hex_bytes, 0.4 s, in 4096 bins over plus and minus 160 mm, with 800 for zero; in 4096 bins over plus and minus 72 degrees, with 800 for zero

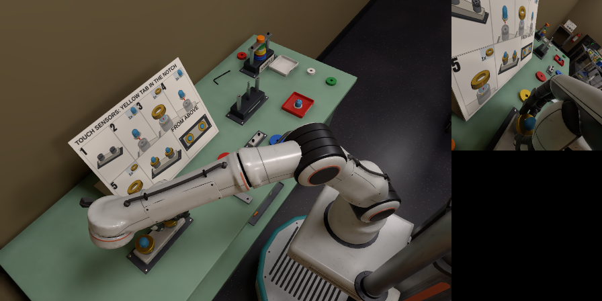R -184 837 383, 1 100 0, 50 0 86, 40, tips 21 36 176, 33 94 178, 8 100 178, -15 61 79, -31 59 72. Camera 1749, -2 81 59, 100 2 0

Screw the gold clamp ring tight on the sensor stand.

801800800800800800AD77F06A285D8128C582A8048C88388117FB8037EB801802
